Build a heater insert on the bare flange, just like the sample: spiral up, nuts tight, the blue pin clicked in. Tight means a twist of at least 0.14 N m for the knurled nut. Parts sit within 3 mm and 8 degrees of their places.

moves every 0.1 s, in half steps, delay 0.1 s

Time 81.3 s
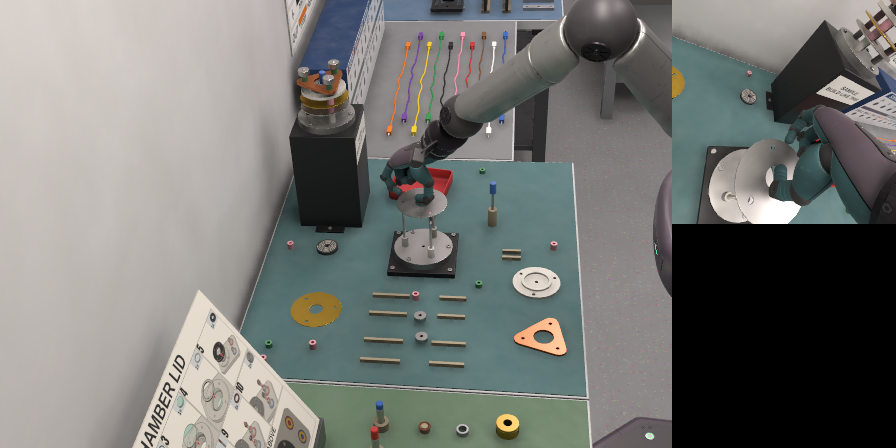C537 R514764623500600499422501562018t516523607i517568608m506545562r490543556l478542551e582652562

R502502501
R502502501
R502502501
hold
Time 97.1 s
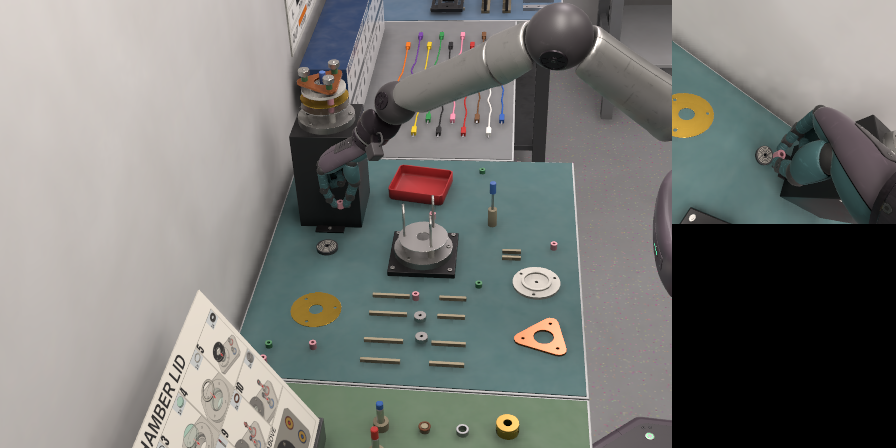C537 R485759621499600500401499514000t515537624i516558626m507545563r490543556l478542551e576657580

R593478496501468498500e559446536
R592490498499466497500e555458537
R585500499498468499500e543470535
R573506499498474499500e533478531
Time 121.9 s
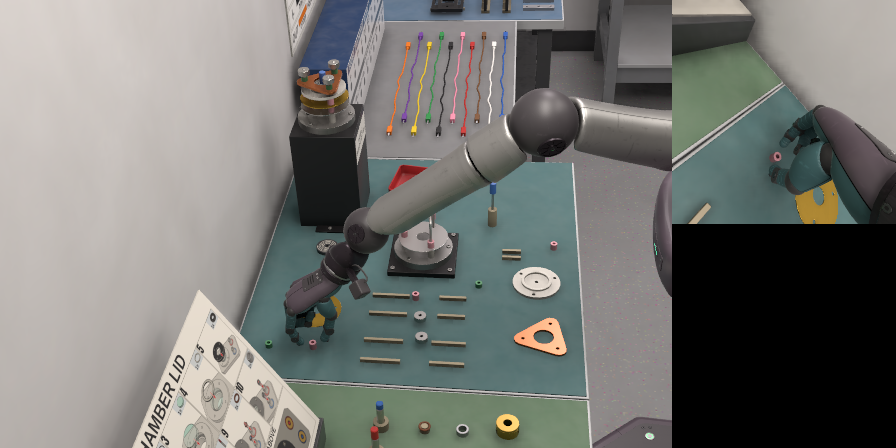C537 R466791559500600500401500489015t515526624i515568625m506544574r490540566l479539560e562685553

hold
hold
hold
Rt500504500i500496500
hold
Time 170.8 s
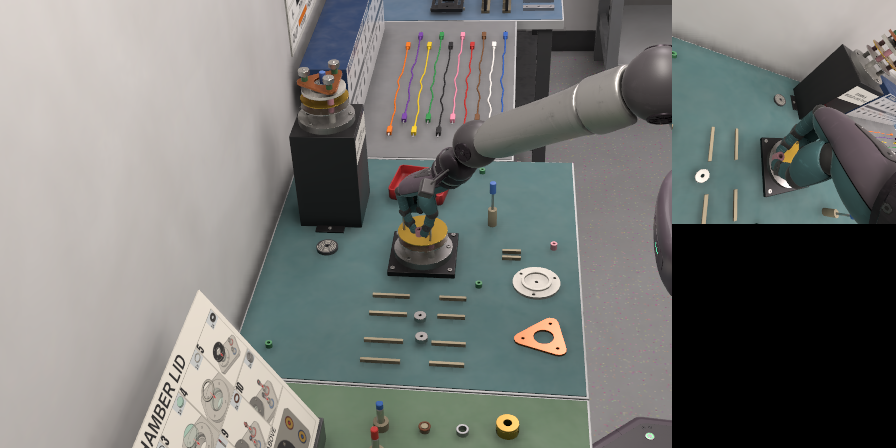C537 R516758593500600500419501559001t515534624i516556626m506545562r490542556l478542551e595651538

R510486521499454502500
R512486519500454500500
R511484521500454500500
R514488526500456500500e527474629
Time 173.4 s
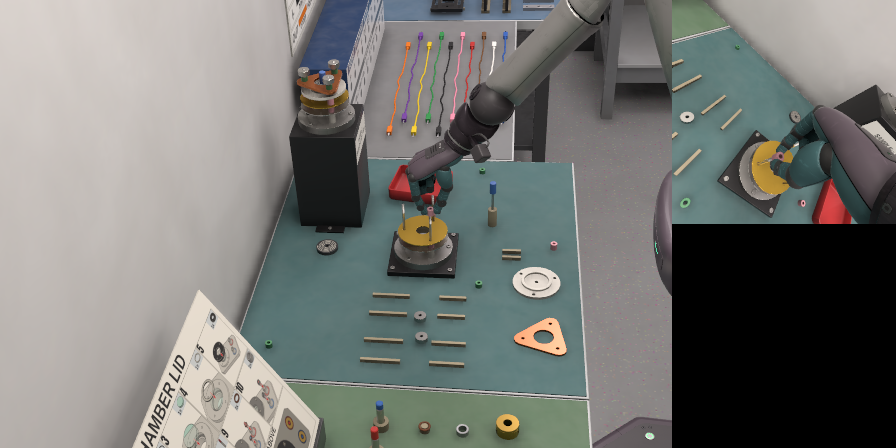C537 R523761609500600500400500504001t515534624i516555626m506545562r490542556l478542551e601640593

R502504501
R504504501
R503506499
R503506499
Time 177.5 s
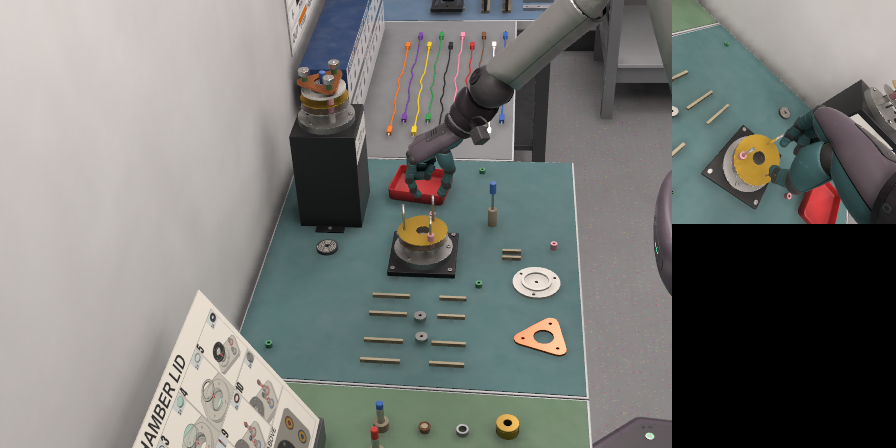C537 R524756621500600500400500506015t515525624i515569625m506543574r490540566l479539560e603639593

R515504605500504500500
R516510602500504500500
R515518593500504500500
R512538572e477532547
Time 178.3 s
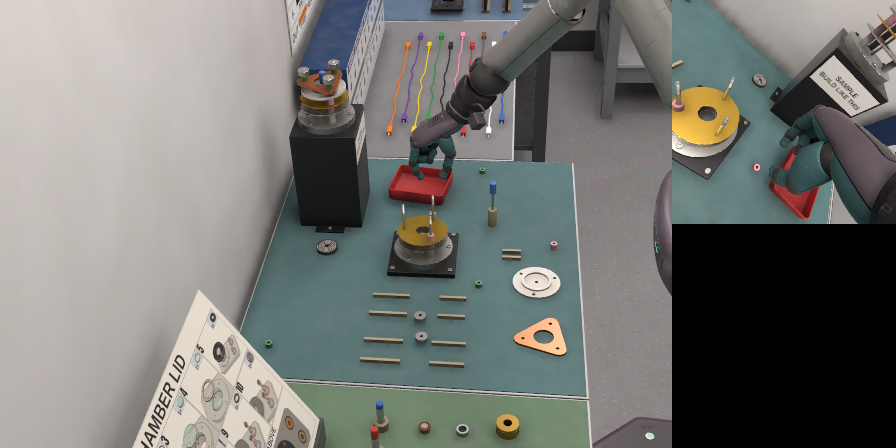C537 R527771647500600499400500509015t515525624i515569625m506543574r490540566l479539560e595651611

R503578510
R502560505
R502546501
R502528501
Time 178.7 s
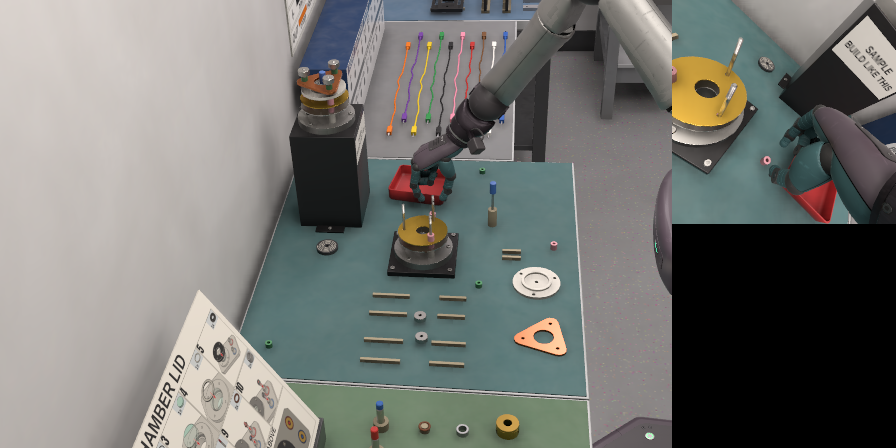C537 R527783648500600499400500509015t515525624i515569625m506543574r490540566l479539560e594658620

R503516499
hold
R503502499
hold
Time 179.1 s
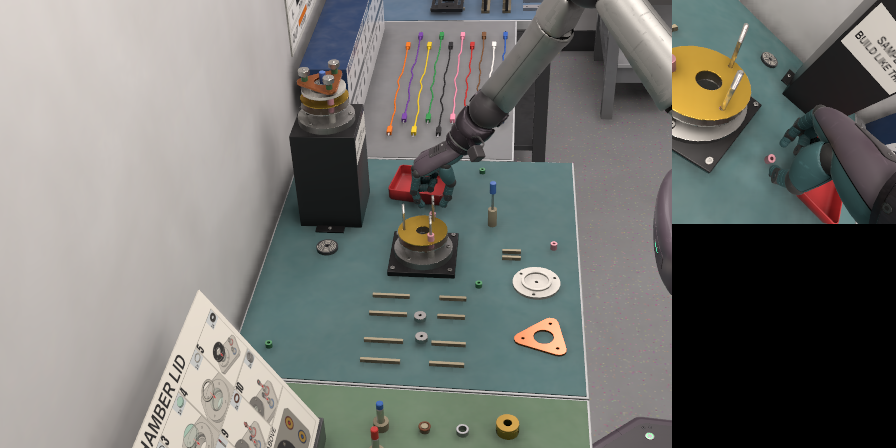C537 R527785648500600499400500509015t515525624i515569625m506543574r490540566l479539560e593660622

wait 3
R501498498
hold
hold
R501506498
R500516500
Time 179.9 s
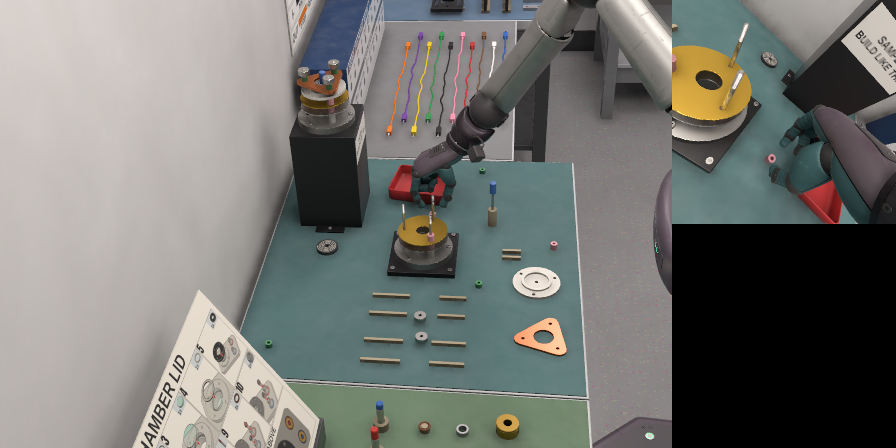C537 R527786648500600500400500509015t515525624i515569625m506543574r490540566l479539560e593660622

R500526500
R502530501
R501526498
R501518498
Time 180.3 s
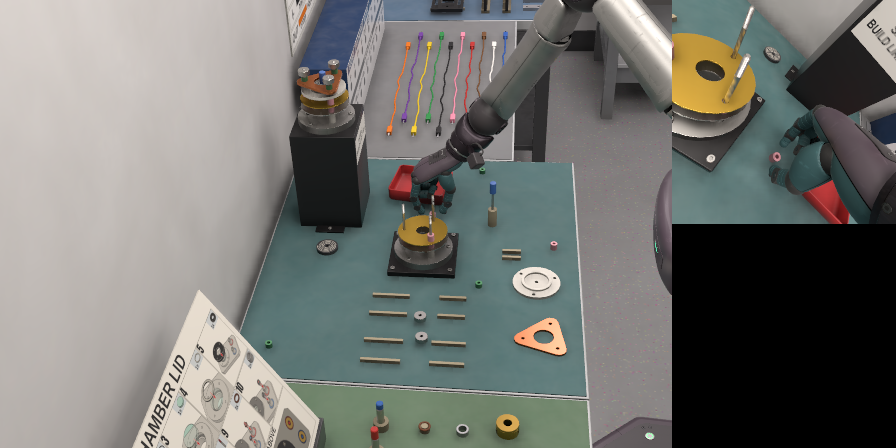C537 R527791648500600499400500509015t515525624i515569625m506543574r490540566l479539560e593663625

R500510500
R502504501
hold
hold
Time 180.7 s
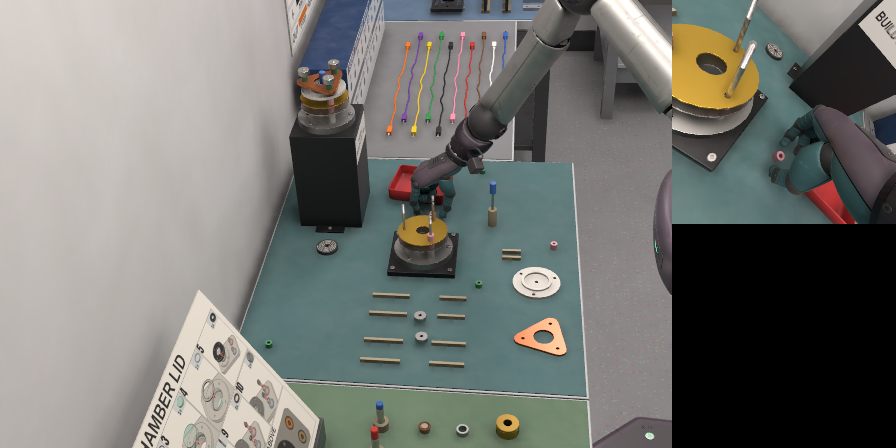C537 R527792648500600499400500509015t515525624i515569625m506543574r490540566l479539560e592664626

hold
Rt500504500i500496500
hold
Rt500504500i500496500
Rt500504500i500495500
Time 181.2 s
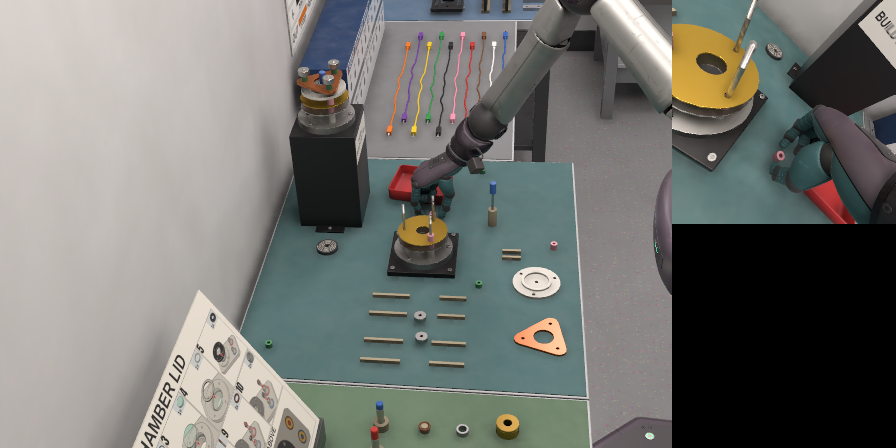C537 R527792648500600499400500509010t515529624i515566625m506543574r490540566l479539560e592664626

hold
Rt500503500i500495500
Rt500503500i500495500
Rt500503500i501495500
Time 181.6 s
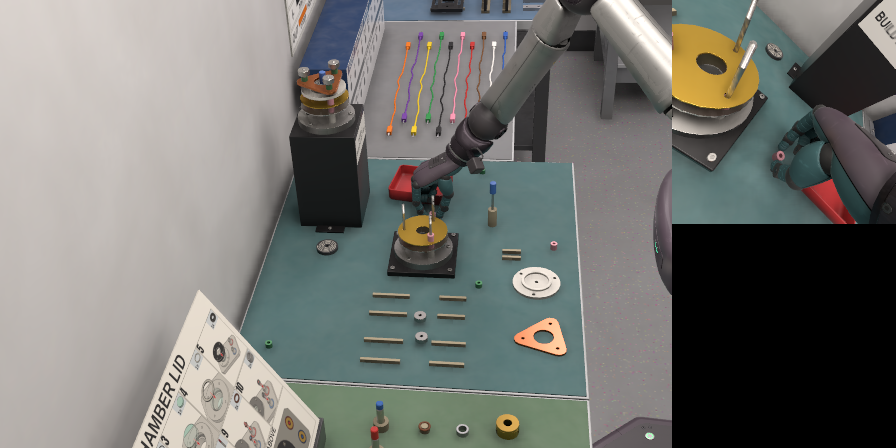C537 R527792648500600499400500509004t515533624i515561626m506543574r490540566l479539560e592664626

Rt500504500i501494500
Rt500504500i501494500
Rt500502499i500496498
Rt501506498i501493497m500500498r500500498l500501498
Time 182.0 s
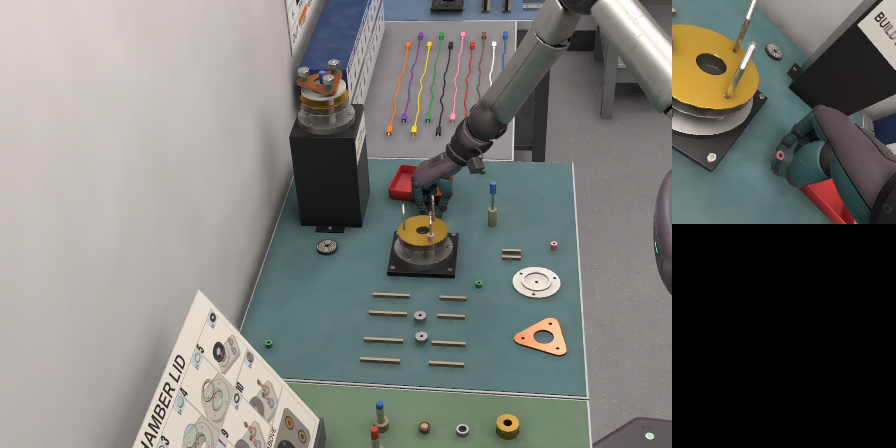C537 R527792648500600499400500509001t515534625i516558626m506543574r490540566l479539560e593664626

Rt501510497i502490496m501500497r500500497l501500497
Rt501510497i502491497
Rt501510497i501491497m500500497r500500497l501500497
Rm500500497r500500497
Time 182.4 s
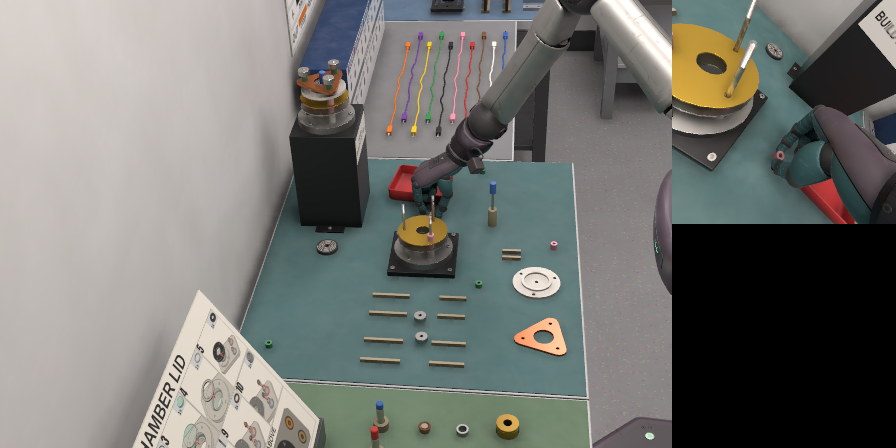C537 R527792649500600499400500509000t515535624i517557625m507543571r490540563l480539557e592664626

R501496498m500500497l500500498
R503490499m500500497r500500497l500500498
R501476498
R501460496m500500497r500501497l500501498
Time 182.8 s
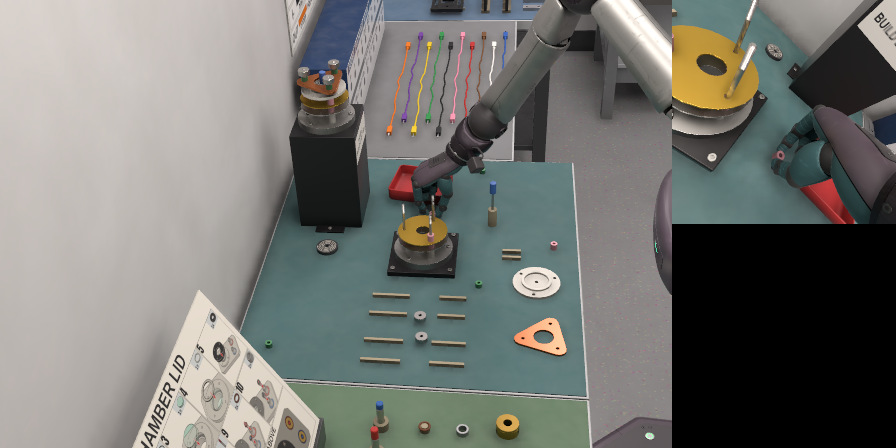C537 R527791648500600499400500509001t515535624i516557625m506544568r490540560l479539554e593663625

R500440494500496500500
R501422492500494500500m500500497r500501498l500501498
R497408490500490500500
R496400488500488500500
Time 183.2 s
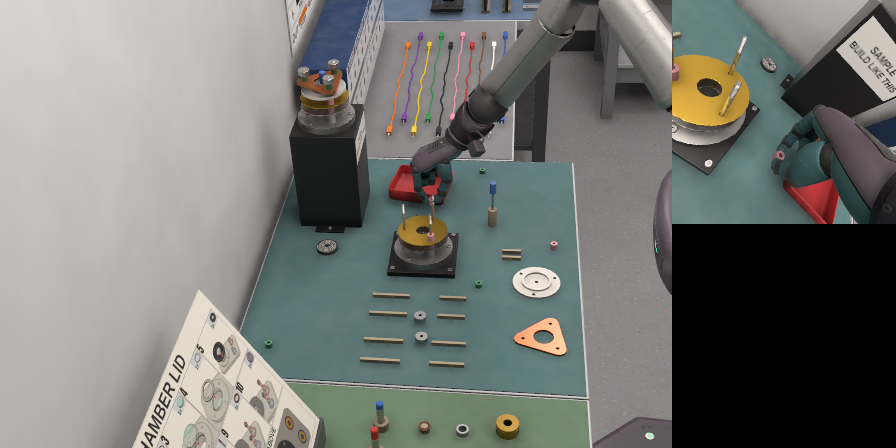C537 R526778647500600500400500506001t515535624i516557625m507544564r490541557l479541552e595655618

R492400482500486500500m500501498r500501499l500501499e508452431
R486406469500482500500
R477420453500478500500
R468434437500476500500r499501499
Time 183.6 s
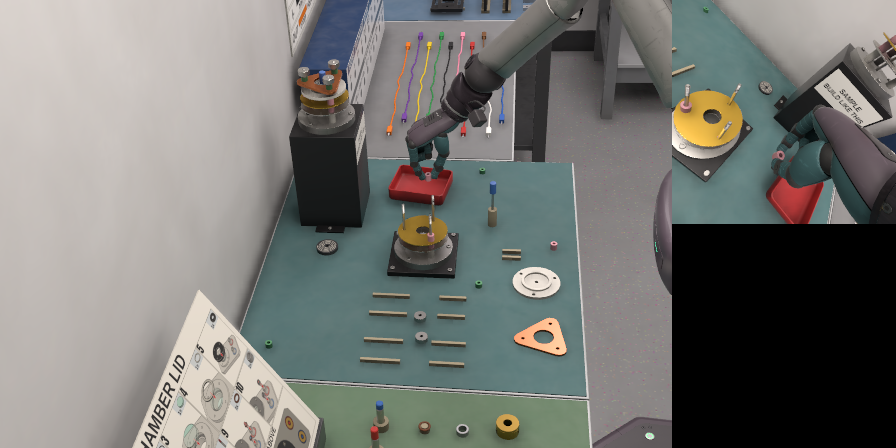C537 R524762643499600500400499495001t515535624i516557625m507545563r490542557l478542551e597647606

R462454424498480499500
R454472415498484499500
R454490415
R458500423500496500500
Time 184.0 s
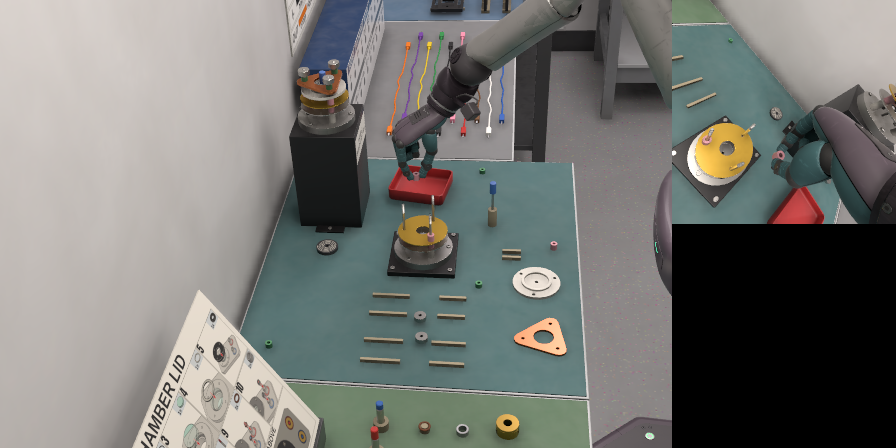C537 R516756629500600499401500485001t515535624i516557625m507545563r489542556l478542551e596645599

R469508438
R480512455
R489512472
R494508487
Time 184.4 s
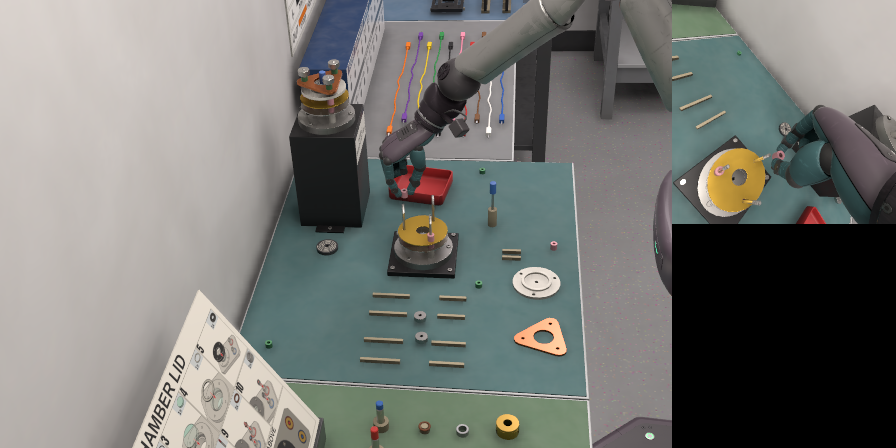C537 R511757619500600499401500484001t515535624i516557625m507545563r489542556l478542551e594645596

R499504496
R501502498
hold
hold
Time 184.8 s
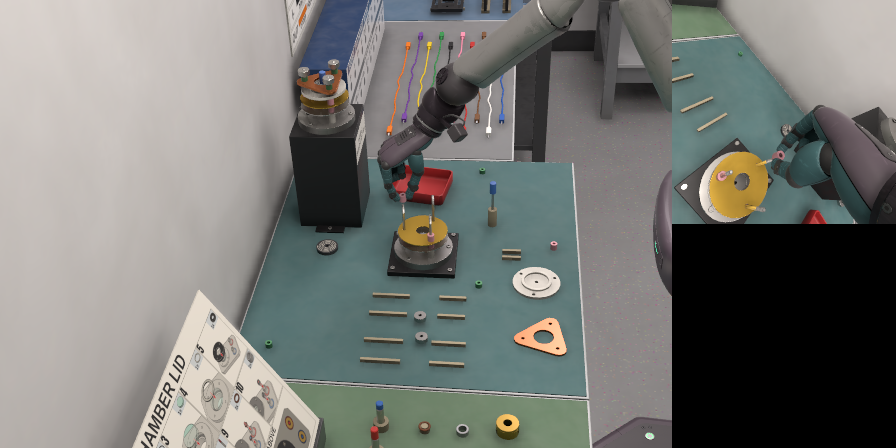C537 R511758619500600499401500484001t515535624i516557625m507545563r489542556l478542551e593646596

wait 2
R503502503
R502504505
R503508503
R502508501
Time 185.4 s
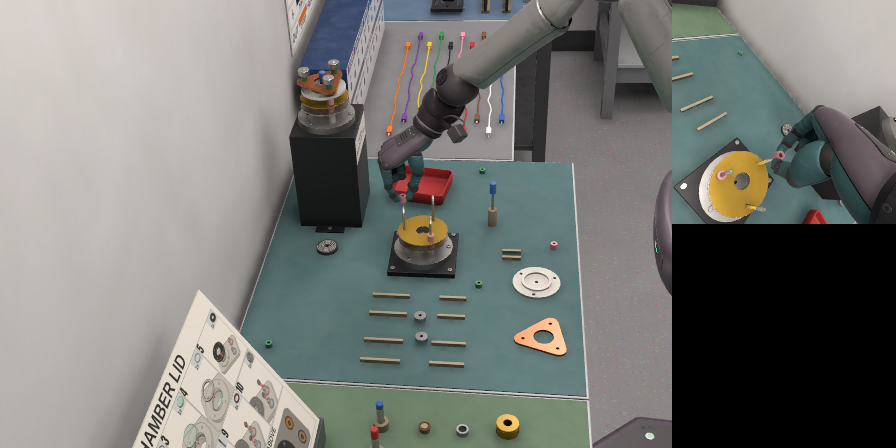C537 R511759619500600499401500484001t515535624i516557625m507545563r489542556l478542551e593646597

R502506501
R502504501
R504504501
R504504501
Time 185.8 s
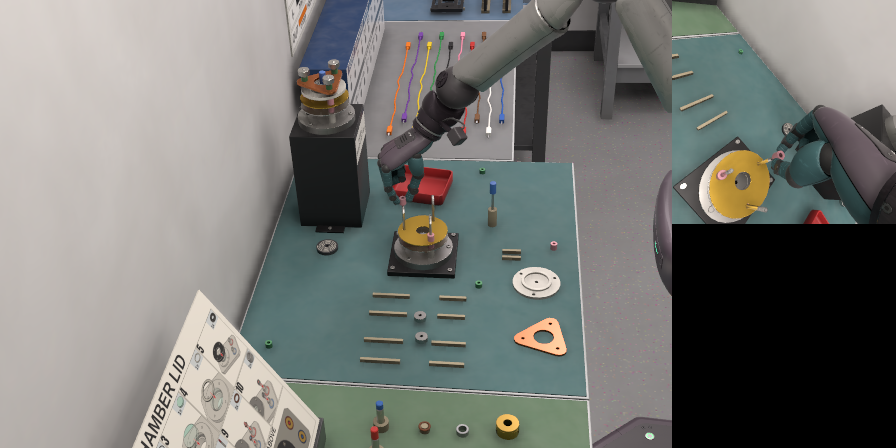C537 R511760619500600499401500484001t515535624i516557625m507545563r489542556l478542551e593647598

R502504501
R500504500
hold
R502504501
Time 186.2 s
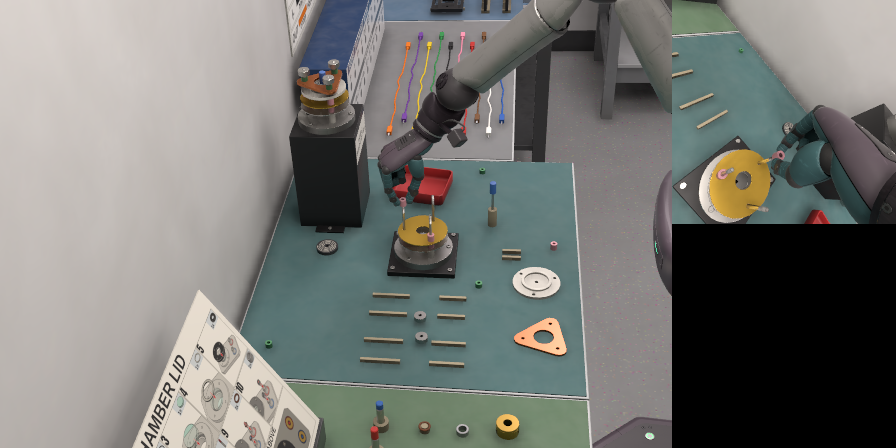C537 R511761619500600499401500484001t515535624i516557625m507545563r489542556l478542551e592647598

R502504501
R504508499
R503508499
R503508499e492506499
